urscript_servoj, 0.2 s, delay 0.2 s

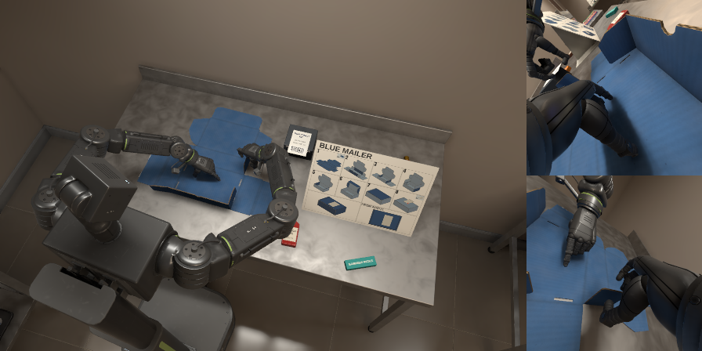R joints 65 33 -82 62 119 -46 -62, 598 -118 88, 0 19 -98, 37 91 18, 25, tips 13 13 90, 13 66 92, 5 36 62, -8 34 55, -18 33 50. L joints 70 24 -107 74 108 -29 -46, 513 20 11, 0 -1 -100, -19 98 -1, 61, tips 14 12 102, 13 -86 104, 5 -36 62, -9 -33 56, -18 -33 50. Torso joints 781. Base. Camera -162 -494 1444, 46 19 -87, 37 -93 0
servoj([1.1276, 0.5843, -1.4314, 1.0784, 2.0761, -0.8051, -1.0813]) # right
rq_move(176) # right
set_thumb([0.013, 0.013, 0.090]) # right
set_index([0.013, 0.066, 0.092]) # right
set_middle([0.005, 0.036, 0.062]) # right
set_ring([-0.008, 0.034, 0.055]) # right
set_little([-0.018, 0.033, 0.050]) # right
servoj([1.2210, 0.4228, -1.8744, 1.2891, 1.8822, -0.5028, -0.7971]) # left
rq_move(63) # left
set_thumb([0.014, 0.012, 0.102]) # left
set_index([0.013, -0.086, 0.104]) # left
set_middle([0.005, -0.036, 0.062]) # left
set_ring([-0.009, -0.033, 0.056]) # left
set_little([-0.018, -0.033, 0.050]) # left
set_torso([0.781])
set_base([0.000, 0.000, 0.0000])

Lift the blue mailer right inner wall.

servoj([1.0614, 0.8423, -1.4171, 1.2581, 2.1146, -0.9050, -1.2718]) # right
rq_move(175) # right
set_thumb([0.014, 0.013, 0.090]) # right
set_little([-0.018, 0.033, 0.049]) # right
servoj([1.1876, 0.4065, -1.8637, 1.2453, 1.8946, -0.5070, -0.8396]) # left
rq_move(109) # left
set_thumb([0.010, 0.005, 0.103]) # left
set_index([0.014, -0.076, 0.107]) # left
set_ring([-0.009, -0.034, 0.056]) # left
set_little([-0.018, -0.033, 0.051]) # left
set_base([0.000, 0.000, -0.0001])
